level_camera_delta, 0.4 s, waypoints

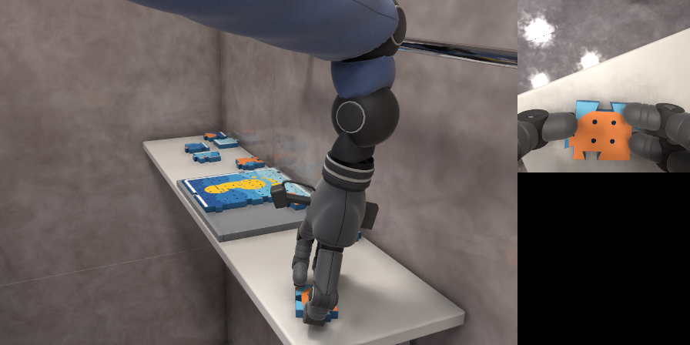R 68 387 602, -20 98 8, 5 -7 100, 42, tips 0 -35 161, 15 25 158, -15 34 161. Base. Camera 403, 0 33 94, 100 0 0

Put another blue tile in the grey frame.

R500500500500500501485t500502497i500498501m500497498 B500500500
